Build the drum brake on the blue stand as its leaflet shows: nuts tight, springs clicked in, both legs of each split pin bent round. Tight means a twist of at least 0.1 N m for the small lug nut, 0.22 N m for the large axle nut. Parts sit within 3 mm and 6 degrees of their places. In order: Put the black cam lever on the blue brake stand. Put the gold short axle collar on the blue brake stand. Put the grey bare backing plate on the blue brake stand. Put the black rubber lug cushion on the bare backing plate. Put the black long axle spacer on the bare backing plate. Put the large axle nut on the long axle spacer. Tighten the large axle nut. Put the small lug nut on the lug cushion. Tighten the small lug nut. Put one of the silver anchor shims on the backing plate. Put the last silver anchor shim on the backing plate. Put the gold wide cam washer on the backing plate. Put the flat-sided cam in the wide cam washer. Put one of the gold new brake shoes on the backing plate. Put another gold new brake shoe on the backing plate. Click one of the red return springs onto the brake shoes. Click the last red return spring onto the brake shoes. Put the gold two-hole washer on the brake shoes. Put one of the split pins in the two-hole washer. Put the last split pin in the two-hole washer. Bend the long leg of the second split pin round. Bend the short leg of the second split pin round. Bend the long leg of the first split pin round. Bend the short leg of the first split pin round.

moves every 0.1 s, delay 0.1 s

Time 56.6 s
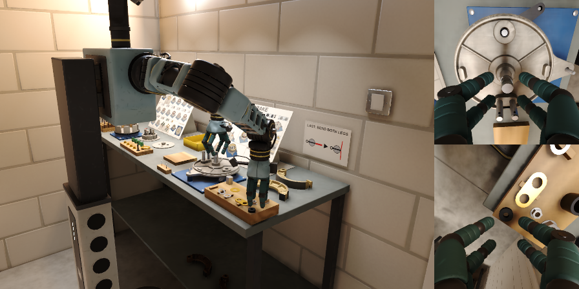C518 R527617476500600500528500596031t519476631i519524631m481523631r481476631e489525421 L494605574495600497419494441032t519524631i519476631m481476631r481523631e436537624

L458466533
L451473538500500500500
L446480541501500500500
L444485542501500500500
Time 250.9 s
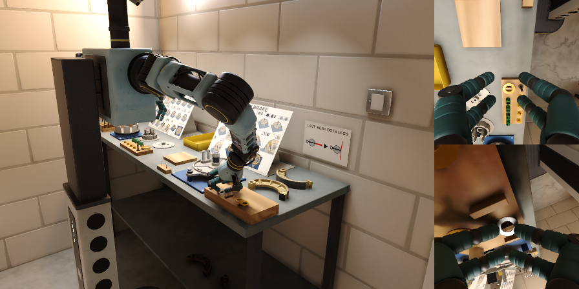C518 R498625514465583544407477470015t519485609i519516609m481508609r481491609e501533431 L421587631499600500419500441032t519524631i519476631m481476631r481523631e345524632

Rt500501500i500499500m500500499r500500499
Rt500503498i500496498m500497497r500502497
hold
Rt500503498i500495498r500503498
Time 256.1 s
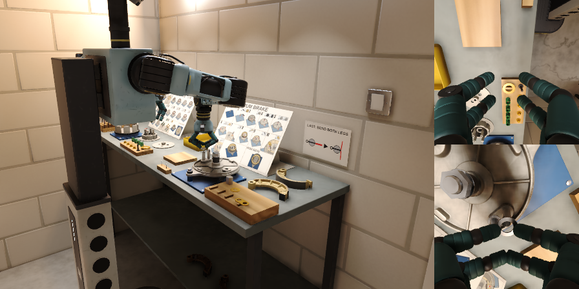C518 R481614589500600500400500501013t519486609i519515609m481505607r481494607e508543519 L421587631500600500419500441032t519524631i519476631m481476631r481523631e345524632

R499514499
R500517498
R499521498
R499522498
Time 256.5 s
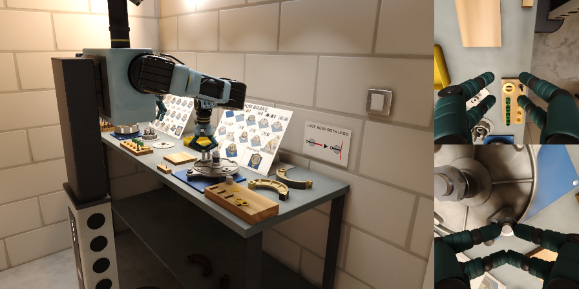C518 R481619589500600500400500501013t519486609i519515609m481505607r481494607e507545519 L421587631500600500419500441032t519524631i519476631m481476631r481523631e345524632

R500520499
R500516499
R499510498
hold
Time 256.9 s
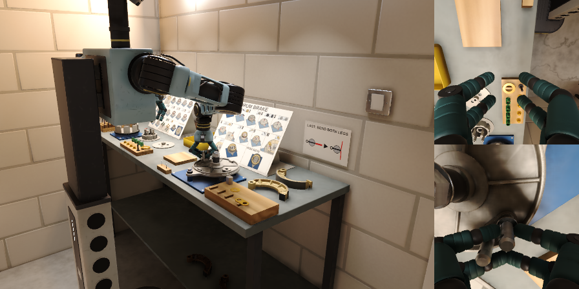C518 R481625589500600500400500501013t519486609i519515609m481505607r481494607e506548519 L421587631500600500419500441032t519524631i519476631m481476631r481523631e345524632

hold
hold
R500500499
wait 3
Rt500504498i500493496m500495497r500505497
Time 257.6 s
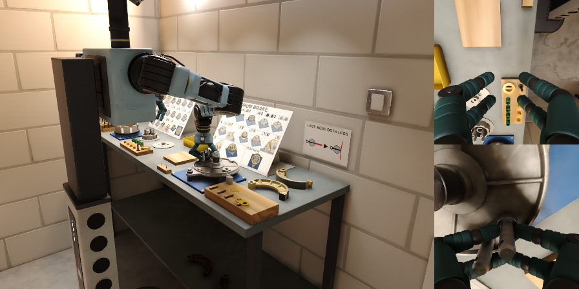C518 R481625589500600500400500501013t519486609i519515609m481505607r481494607e505548519 L421587631500600500419500441032t519524631i519476631m481476631r481523631e345524632

Rt500501500i500500501m500499500r500499500
Rt500498500i500502500m500502500r500498500
Rt500495500i500505500m500504500r500496500
Rt500493500i500507500m500512500r500490500
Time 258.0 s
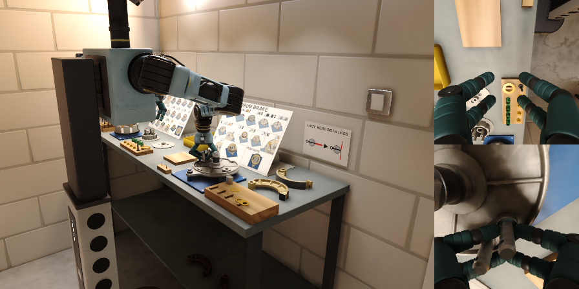C518 R481625589500600500400500501019t519483609i519518610m481508608r481491608e505548519 L421587631500600500419500441032t519524631i519476631m481476631r481523631e345524632

Rt500497500i500503500r500490501
Rm500509501
Ri500499500
R500496498i500499499r500498500
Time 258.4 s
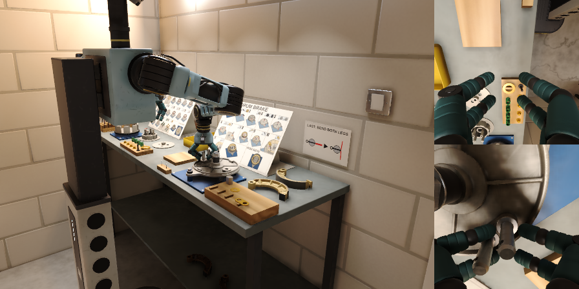C518 R481625589500600500400500501023t519481609i519520610m481518609r481482609e505548519 L421587631500600500419500441032t519524631i519476631m481476631r481523631e345524632

R500492499e502493502
R500481499r500499500
R500467499
R500456493500504500500
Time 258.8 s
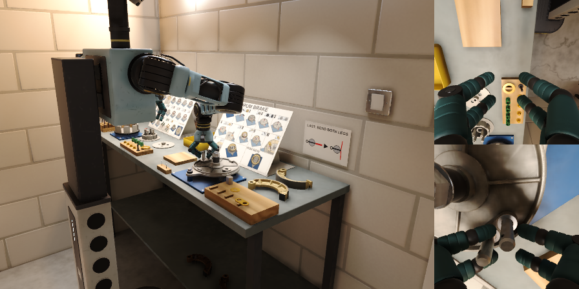C518 R481619589500600500400500501022t519481609i519519609m481519609r481481609e507545519 L421587631500600500419499441032t519524631i519476631m481476631r481523631e345524632

R503451484500510500500
R506456470500518500500
R509466455499528501500
R512478443499536501500e526490451
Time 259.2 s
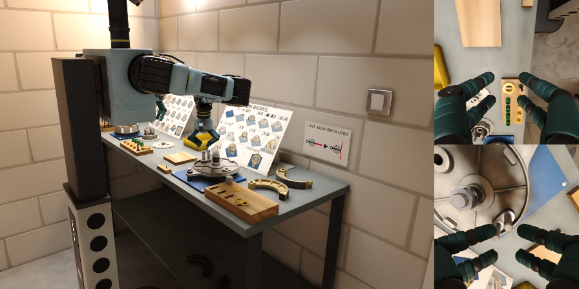C518 R482607582500600501401500516022t519481609i519519609m481519609r481481609e513539512 L421587631500600500419500441032t519524631i519476631m481476631r481523631e345524632

R514488435499541501500
R516494432499543500500
R518498431499544500500
R521499432499545500500
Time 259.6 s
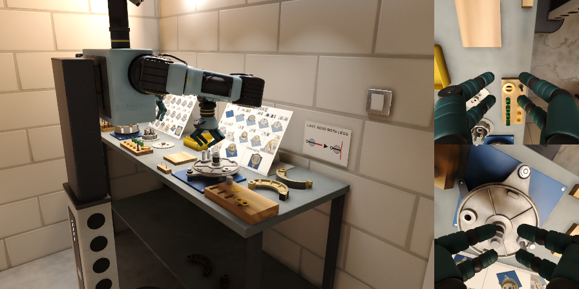C518 R488604559500600501422500563022t519481609i519519609m481519609r481481609e520538493 L421587631500600500419500441032t519524631i519476631m481476631r481523631e345524632

R524500434499545501500
R528500436499545501500
R532501438499545501500
R537502440499544500500e488488431
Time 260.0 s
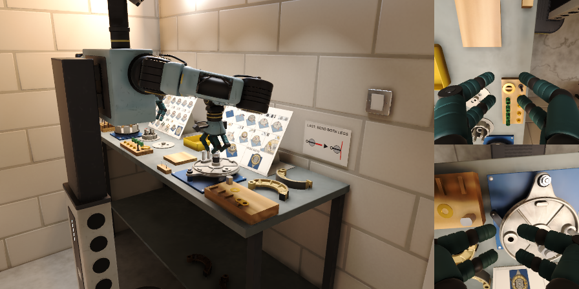C518 R497604540500600501461499592022t519481609i519519609m481519609r481481609e521537470 L421587631500600500419500441032t519524631i519476631m481476631r481523631e345524632

R540503441499544500500e482489434
R540508445499543500500e480488442
R538516449499540500500e478495450
R533526457499534500500e482497465
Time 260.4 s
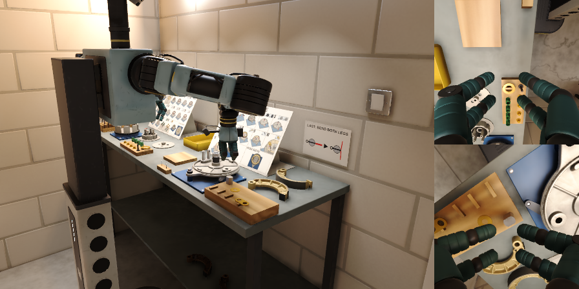C518 R508606524500600501501499600022t519481609i519519609m481519609r481481609e515534450 L421587631500600500419500441032t519524631i519476631m481476631r481523631e345524632

R526536465499527500500e486503476
R518542476499519500500
R511544485
R505536491500506499500
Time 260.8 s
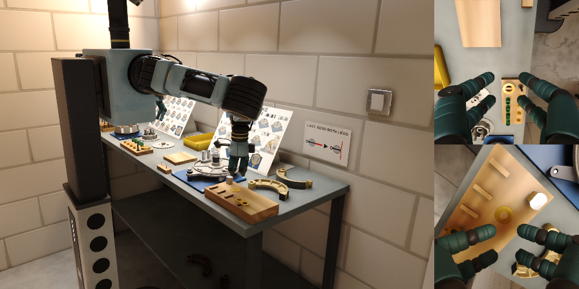C518 R516618515499600500526500597022t519481609i519519609m481519609r481481609e511536444 L421587631499600500419500441032t519524631i519476631m481476631r481523631e345524632

R501522495
R500510498
hold
hold
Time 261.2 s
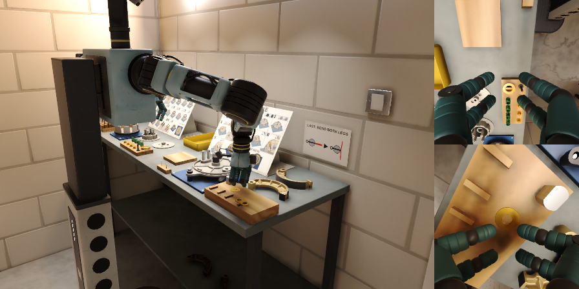C518 R516624515500600500528500596022t519481609i519519609m481519609r481481609e511537445 L421587631500600500419500441032t519524631i519476631m481476631r481523631e345524632

R499500499
R499500499t500494500i500505500m500506500r500494500
R499502499
R499504500t500496500
R499506500r500498500
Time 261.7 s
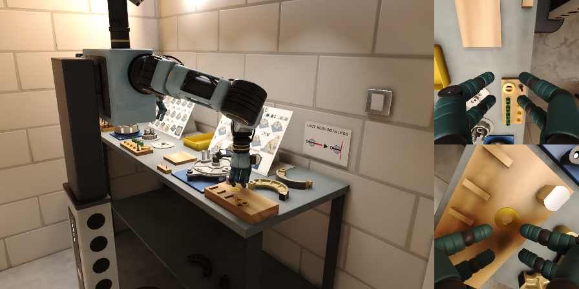C518 R516625515500600500528500596032t519476609i519524609m481524609r481476609e511538445 L421587631499600500419500441032t519524631i519476631m481476631r481523631e345524632

R499507500
R499507500
R500507500
R500507500
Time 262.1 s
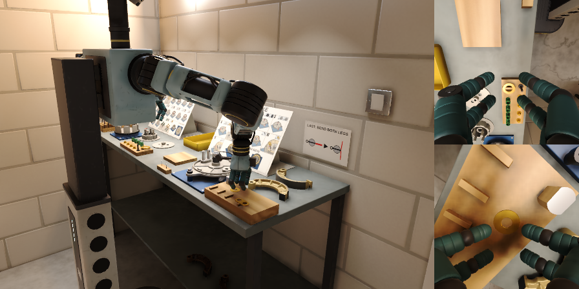C518 R516627515500600500528500596032t519476609i519524609m481525609r481476609e512539446 L421587631499600500419500441032t519524631i519476631m481476631r481523631e345524632

R500507499
R499507499
R499507499
R499507500
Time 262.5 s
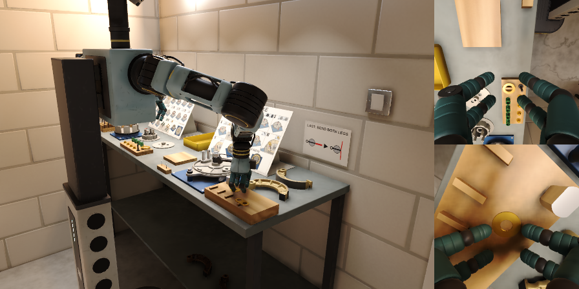C518 R516630515500600500528500596032t519476609i519524609m481525609r481476609e512539446 L421587631499600500419500441032t519524631i519476631m481476631r481523631e345524632

R499507500
R499500499
hold
Ri500500501
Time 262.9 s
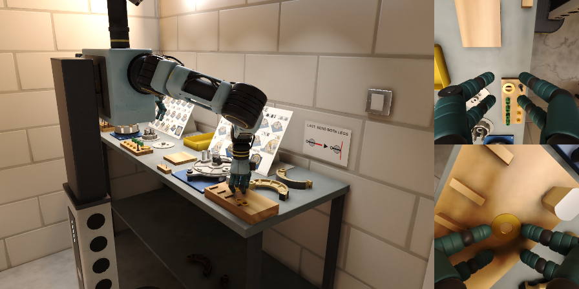C518 R516630515500600500528500596032t519476609i519524609m481524609r481476609e512540447 L421587631499600500419500441032t519524631i519476631m481476631r481523631e345524632

Rt500499501
Rr500500501
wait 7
Rt500504500i500495500m500495500r500505500
Rt500505500
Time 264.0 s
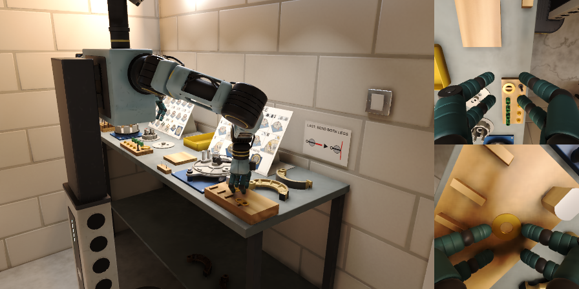C518 R516630515500600500528500596032t519476609i519524609m481524609r481476609e512540446 L421587631499600500419500441032t519524631i519476631m481476631r481523631e345524632

Rt500505500i500495500m500495500r500505500
Rt500505500i500495500m500495500r500505500
Rt500505500i500495500m500495500r500505500
R500501499t500500499i500500499m500495500r500505500
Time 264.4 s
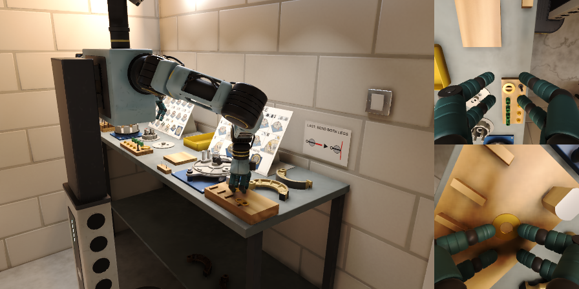C518 R516630515500600500528500596023t519481610i519520610m481517609r481483609e512540446 L421587631500600500419500441032t519524631i519476631m481476631r481523631e345524632

Rt500500499m500495500r500505500
R500501500m500495500r500505500
Rm500495500r500505500
Rm500495500r500505500
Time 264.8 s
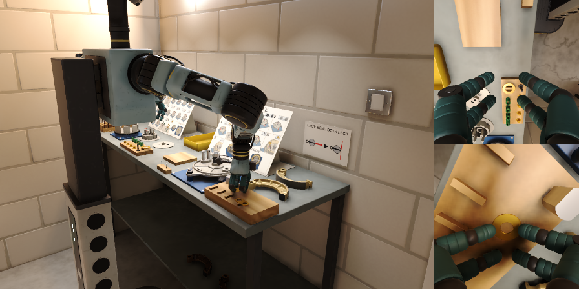C518 R516630515500600500528500596024t519480609i519520609m481512609r481488609e512540447 L421587631499600500419500441032t519524631i519476631m481476631r481523631e345524632

Rm500495500r500505500
Rm500495500r500505500
R499500499m500497500r500503500
Rt500503498i500495498m500497497r500503497
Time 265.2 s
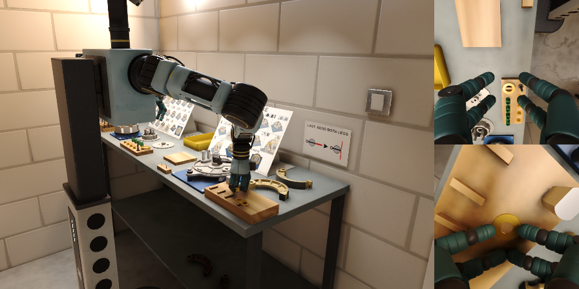C518 R516630515500600500528500596023t519481609i519520609m481507609r481493609e512540447 L421587631499600500419500441032t519524631i519476631m481476631r481523631e345524632

Rt500507496i500490494m500493493r500507493
Rt500509495i500487492m500490491r500510491
Rm500491493
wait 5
R499487499
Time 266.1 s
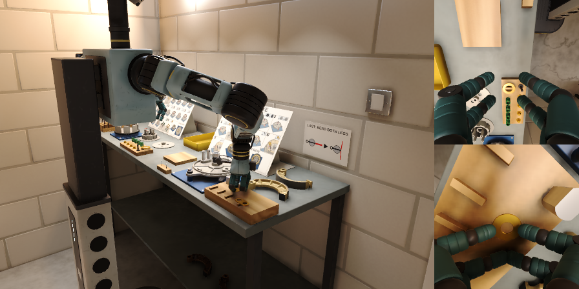C518 R516630515500600500528500596023t519481609i519520609m481505607r481495607e512540446 L421587631499600500419500441032t519524631i519476631m481476631r481523631e345524632

R499474500
R498464506
R497463514500501500500
R494471530
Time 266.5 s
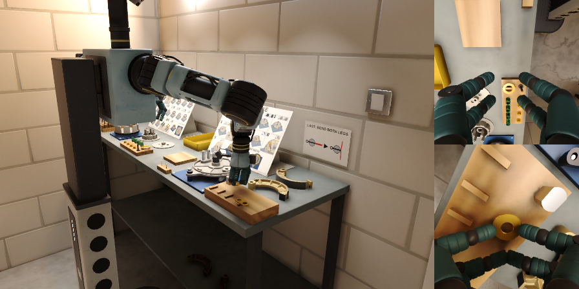C518 R516621516500600501528499596023t519481609i519520609m481505607r481495607e512537445 L421587631499600500419500441032t519524631i519476631m481476631r481523631e345524632

R492481546500502500500
R490490559499503500500
R488496566500504500500e520513563
R487500568500504500500
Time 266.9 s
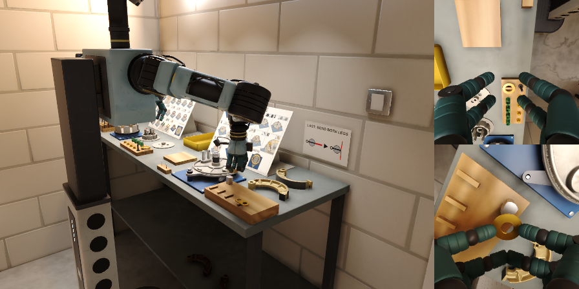C518 R513616535500600500531501595023t519481609i519520609m481505607r481495607e518540459 L421587631499600500419499441032t519524631i519476631m481476631r481523631e345524632

R487503566
R488507558501503500500t500506497i500490495m500490493r500510493
R490511547t500504498i500496499m500489493r500511493
R500499497500500500500t500501504i500502507m500499502r500501502
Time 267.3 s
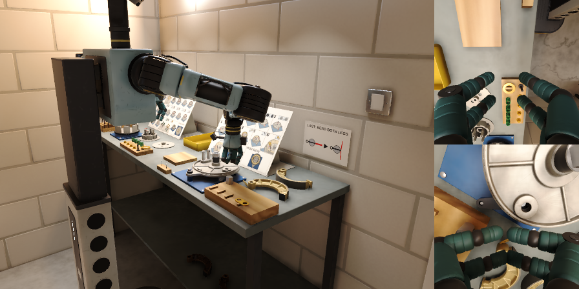C518 R510618552500600499534501594001t519490605i519507602m481505607r481495608e520545478 L421587631499600500419500441032t519524631i519476631m481476631r481523631e345524632

Rt500501504i500501508
Rt500502504i500500506
Rt500504501i500497502
Rt500505500i500496501
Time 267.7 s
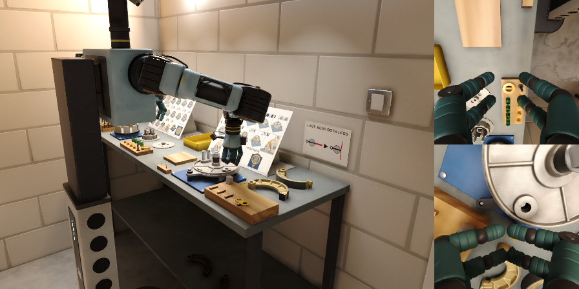C518 R511617548500600499533501594000t519493610i519507609m481507610r481494610e520544474 L421587630500600500419500441032t519524631i519476631m481476631r481523631e345524632

Rt500503497i500496497m500493495r500507495
R500497500t500505495i500491493m500489492r500511492
R499492499t500507493i500488490m500486489r500513489
R499490498t500507495
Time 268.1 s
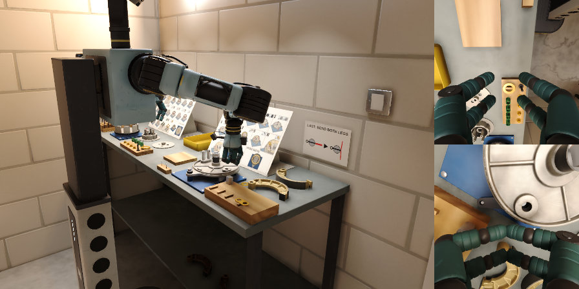C518 R511616548500600499533501594000t519494608i519505608m481505609r481495610e520544474 L421587631499600500419499441032t519524631i519476631m481476631r481523631e345524632

Ri500490492
hold
hold
hold
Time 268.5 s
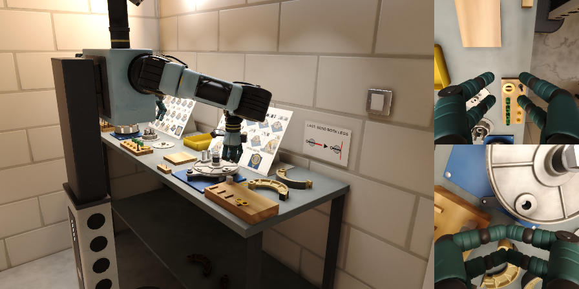C518 R511614548500600499533501594000t519495608i519505608m481505609r481495610e520543474 L421587631500600500419500441032t519524631i519476631m481476631r481523631e345524632

Rt500505497i500491494m500490492r500510492
Rt500498508i500499506m500496504r500504504
Rt500477522i500522522m500520521r500480521
Rt500452523i500549524m500548523r500452523
Rt500448513i500553516m500553515r500447515
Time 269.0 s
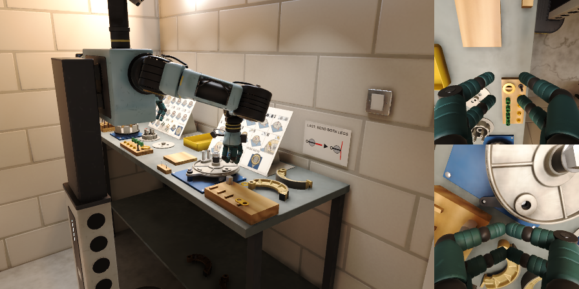C518 R511614548500600499533501594034t519472630i519523628m481521628r481478629e520543474 L421587631500600500419500441032t519524631i519476631m481476631r481523631e345524632

Ri500543503m500545503r500456503
hold
Rt500493498
Rt500496499r500495498
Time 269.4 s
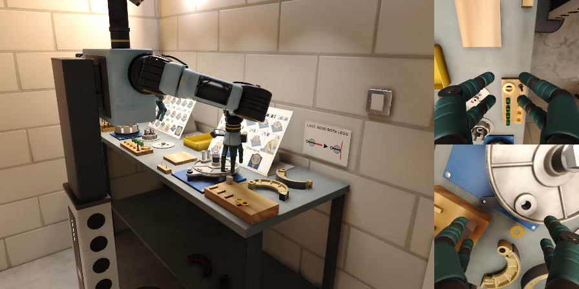C518 R511615548500600499533501594109t519437632i519563632m481564632r481437632e520543474 L421587631500600500419500441032t519524631i519476631m481476631r481523631e345524632

Rt500504500i500496499m500496499r500503499
hold
Rr500504500
Rt500504500i500495500m500496500r500504500
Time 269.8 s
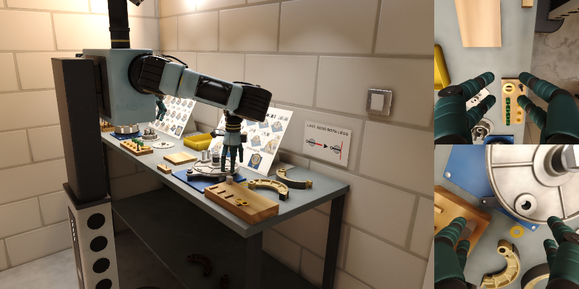C518 R511615548500600499533501594104t519440631i519560631m481561631r481439631e520543474 L421587631500600500419500441032t519524631i519476631m481476631r481523631e345524632

Rt500504500i500495500m500495500r500504500
Rt500504500i500495500m500495500r500504500
Rt500504500i500495500m500496500r500504500
Rt500504500i500495500m500496500r500504500
Rt500504500i500495500m500496500r500504500
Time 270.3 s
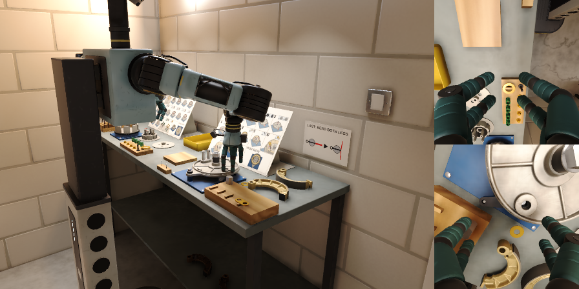C518 R511615548500600499533501594089t519447631i519552631m481554631r481445632e520543474 L421587631499600500419500441032t519524631i519476631m481476631r481523631e345524632

Rt500504500i500495500m500496500r500504500
Rt500504500i500495500m500496500r500504500
Rt500504500i500495500m500496500
Rt500504500i500495500m500496500r500504500
Rt500504500i500495500m500496500
Rt500504500i500495500m500495500r500504500
Rt500504500i500495500r500504500
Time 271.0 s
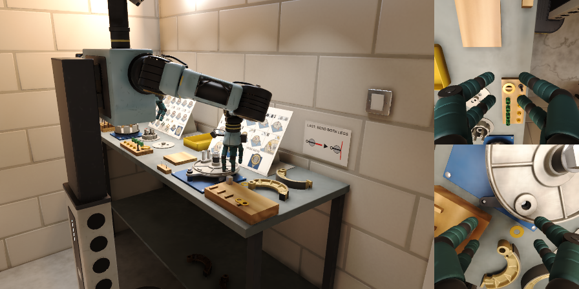C518 R511615548500600499533501594071t519456631i519543631m481546631r481452631e520543474 L421587631500600500419500441032t519524631i519476631m481476631r481523631e345524632

Rt500504500i500495500m500495500r500504500
Rt500504500i500495500m500495500r500504500
Rt500504500i500495500m500495500r500504500
Rt500504500i500495500m500495500r500504500
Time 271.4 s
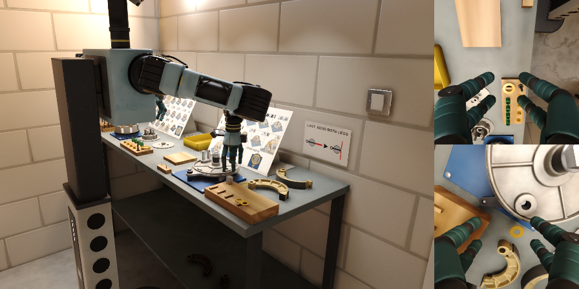C518 R511615548500600499533501594062t519460631i519538631m481542631r481456631e520543474 L421587631500600500419500441032t519524631i519476631m481476631r481523631e345524632

Rt500504500i500495500m500495500r500504500
Rt500505500i500495500m500495500r500504500
Rt500505500i500495500m500495500r500504500
Rt500505500i500495500m500495500r500504500
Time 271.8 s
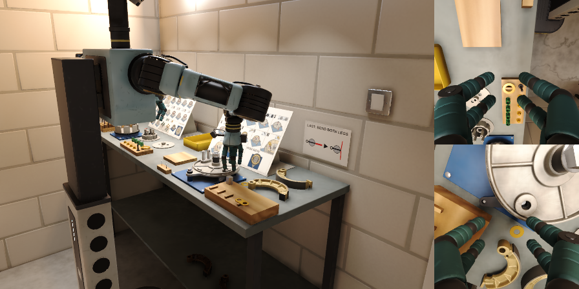C518 R511615548500600499533501594049t519466631i519532631m481535631r481461631e520543474 L421587631500600500419500441032t519524631i519476631m481476631r481523631e345524632

Rt500505500i500495500m500495500r500504500
Rt500505500i500495500m500495500r500505500
Rt500506500i500495500m500495500r500505500
Rt500506500i500495500m500495500r500505500
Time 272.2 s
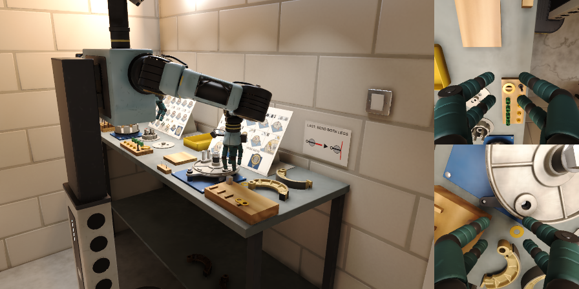C518 R511615548500600499533501594038t519473632i519526631m481530631r481466632e520543474 L421587631500600500419500441032t519524631i519476631m481476631r481523631e345524632

Rt500506500i500495500m500495500r500505500
Rt500506500i500495500m500495500r500505500
Rt500506500i500495500m500494500r500506500
Rt500506500i500495500m500494500r500506500
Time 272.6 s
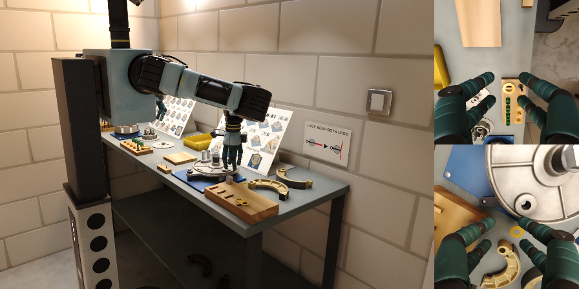C518 R511615548500600499533501594026t519479632i519521631m481525631r481471632e520543474 L421587631500600500419500441032t519524631i519476631m481476631r481523631e345524632

Rt500506500i500495500m500494500r500506500
Rt500506500i500495500m500494500r500506500
Rt500506500i500495500m500494500r500506500
Rt500506500i500495500m500494500r500506500
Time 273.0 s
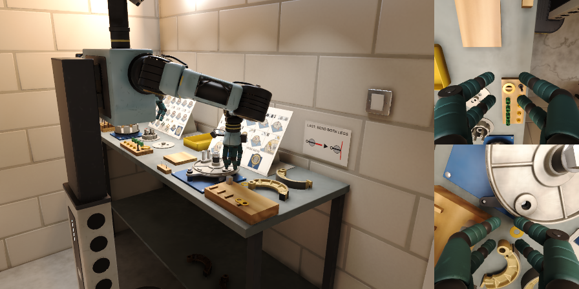C518 R511615548500600499533501594011t519488632i519515631m481517631r481479632e520543474 L421587631500600500419500441032t519524631i519476631m481476631r481523631e345524632

Ri500495500m500494500r500506500
Ri500495500m500494500r500506500
Rm500495500r500506500
Rr500506500
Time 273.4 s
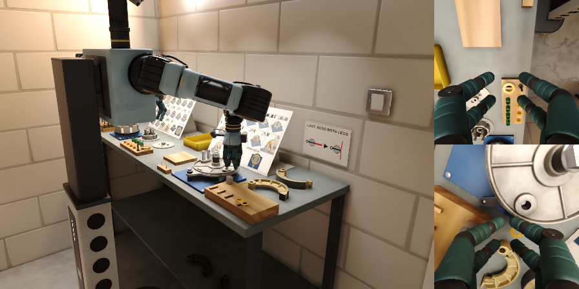C518 R511615548500600499533501594003t519491632i519510631m481511631r481486632e520543474 L421587631500600500419500441032t519524631i519476631m481476631r481523631e345524632

R500498499r500503500
R500494499r500504500
R502493499500501502500
R507500501501506510500
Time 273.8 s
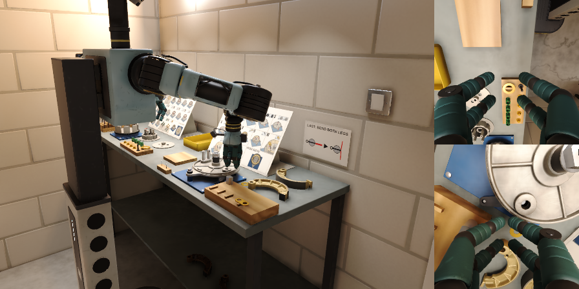C518 R511613548499600499533501594002t519491632i519509631m481510631r481489632e520543474 L421587631500600500419500441032t519524631i519476631m481476631r481523631e345524632

R514512502503511519500
R520525504504516527500
R524534504505519530500
R522537503505518528500
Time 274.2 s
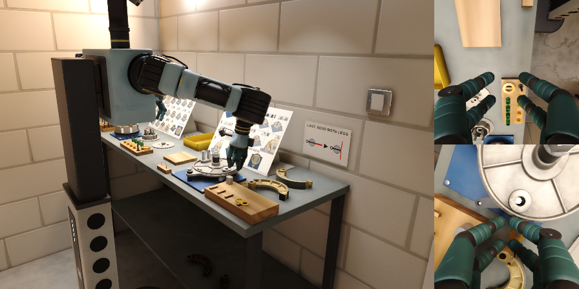C518 R516621549471596504547510587002t519491632i519509631m481510631r481490632e519546474 L421587631500600500419500441032t519524631i519476631m481476631r481523631e345524632

R518533502505515523500
R511522501504510514500
hold
R501504499501502502500
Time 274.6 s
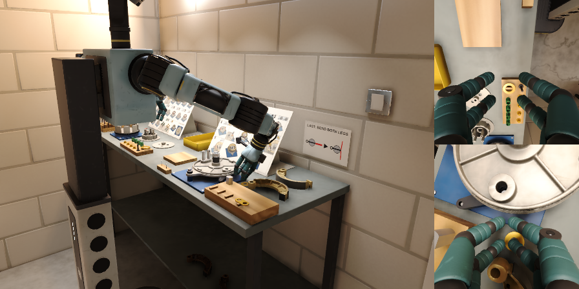C518 R520628550457589512555516582002t519491632i519509631m481510631r481490632e517552476 L421587631500600500419500441032t519524631i519476631m481476631r481523631e345524632

hold
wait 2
R500502499
R500504499
R499506499
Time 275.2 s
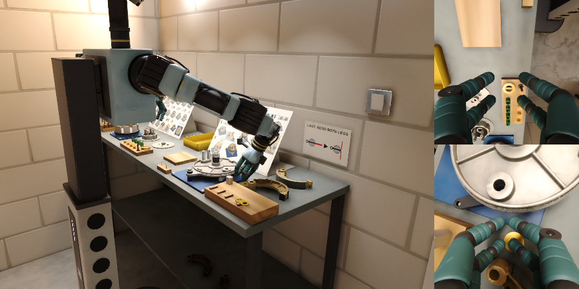C518 R520628550456589512555516582002t519491632i519509631m481510631r481490632e517553477 L421587631499600500419500441032t519524631i519476631m481476631r481523631e345524632

R499506499
R499507500
R500507500
R500507500
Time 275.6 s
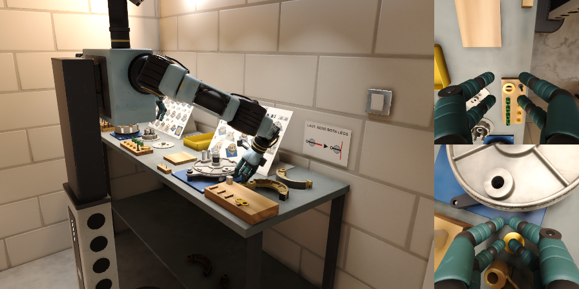C518 R520630550456589512555516582002t519491632i519509631m481510631r481490632e516554478 L421587631500600500419500441032t519524631i519476631m481476631r481523631e345524632

R500507499
R499499499
R499499498m500502501
Rm500503501
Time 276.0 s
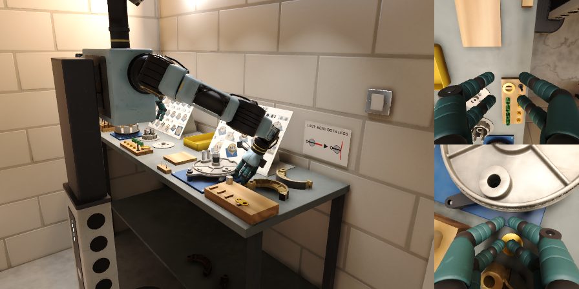C518 R520631551457589512555515582002t519491632i519509631m481508630r481490632e516554478 L421587631500600500419500441032t519524631i519476631m481476631r481523631e345524632

R500499498
Rm500503501
hold
hold
